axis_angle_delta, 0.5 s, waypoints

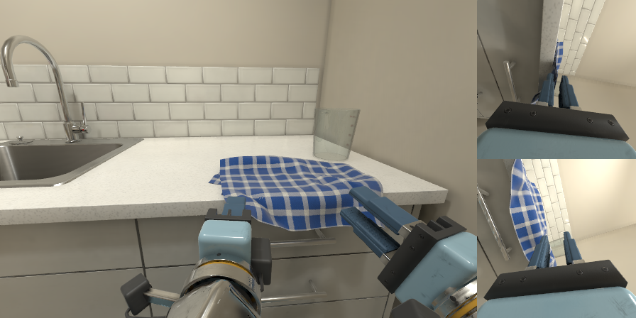R 175 341 937, -25 94 24, 6 -23 97, 30. L 0 372 921, 17 99 1, 0 -1 100, 15. Camera -21 94 1088, 9 95 -29, 100 -9 0

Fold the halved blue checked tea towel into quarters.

right position: 0.0 0.0 0.0
left position: 0.2 -0.4 0.0; rotation: -0.99 0.12 0.00 0.6
